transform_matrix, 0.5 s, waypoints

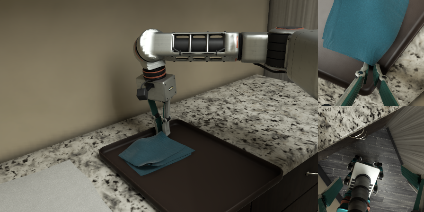R 418 29 1159, 0 0 -100, 51 -86 0, 144. L 480 656 946, 10 -6 -99, 47 88 0, 13. Camera -339 528 1376, 91 15 -39, 14 -99 -5
right matrix: 0.859 0.512 0.000 0.418 0.512 -0.859 0.001 0.029 0.000 -0.001 -1.000 1.159; gripper: 0.144
left matrix: -0.878 0.468 0.104 0.480 0.464 0.884 -0.058 0.656 -0.119 -0.003 -0.993 0.946; gripper: 0.013

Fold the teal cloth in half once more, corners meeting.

left matrix: -0.904 0.413 0.107 0.480 0.410 0.911 -0.051 0.653 -0.119 -0.003 -0.993 0.974; gripper: 0.030
